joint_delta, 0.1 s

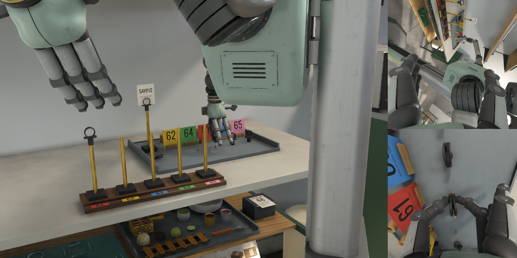R joints 83 83 -122 71 -53 11 -52, 343 -687 54, 0 0 -100, -68 73 0, 11, tips 0 -15 145, 23 90 140, 0 13 147, -23 83 143. L joints 56 142 -61 129 -40 85 -132, 206 365 495, 11 -87 -47, 24 -44 87, 126, tips 0 76 145, 23 -74 147, 0 -74 147, -23 -74 147. Torso joints 895. Base. Camera -89 827 527, 32 -91 -27, -95 -32 -3

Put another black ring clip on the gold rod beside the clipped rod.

R502501502505497496503489t500505498i500501499m500491496r500500500 Li500500500m500500500r500500500 B500500500
